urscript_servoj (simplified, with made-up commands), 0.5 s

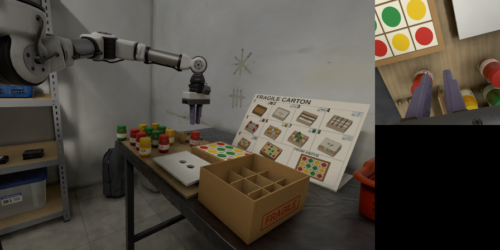R joints -52 105 99 93 75 80 51, 782 59 144, 0 -1 -100, -100 0 0, 18. Torso joints 598. Base. Camera 300 -546 302, 58 79 -22, 81 -58 6
servoj([-0.9155, 1.8313, 1.7220, 1.6269, 1.3124, 1.4039, 0.8980])
rq_move(213)
set_torso([0.598])
set_base([0.000, 0.000, 0.0000])

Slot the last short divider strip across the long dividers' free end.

servoj([-1.0354, 1.7995, 1.7340, 1.4542, 1.3208, 1.4373, 1.1721])
